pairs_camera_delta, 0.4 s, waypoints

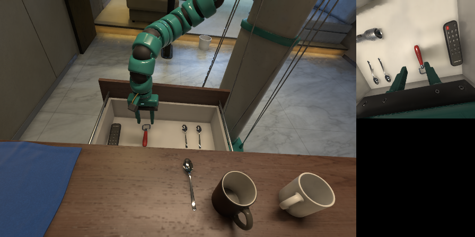R -136 9 748, -4 74 67, -100 -4 -1, 45. Camera 704, 12 -67 -73

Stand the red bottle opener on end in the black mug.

position x=-10 y=+45 z=+15 rotation rx=+5.6 ry=-7.8 rz=-0.6
